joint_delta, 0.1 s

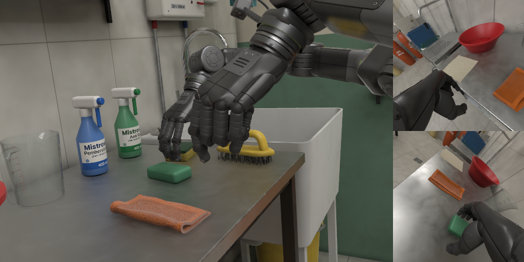R joints -34 97 49 98 109 -59 -22, 484 -430 67, 0 0 -100, 85 53 0, 76, tips 15 1 124, 21 92 125, 4 92 125, -13 93 122, -28 94 107. L joints 111 13 -79 97 64 -96 103, 529 -49 165, 8 -25 -97, -95 -31 0, 21, tips 15 -22 124, 15 -72 125, 7 -44 75, -10 -41 66, -22 -39 59. Torso joints 187. Camera 686 442 301, -24 -95 -21, -96 27 -10

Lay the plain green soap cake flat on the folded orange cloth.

R476533493456534524466499t500500500i500500500m500500500r500499500l500500500 L500499500499500500500500t500500500i500500500m500500500r500500500l501500500
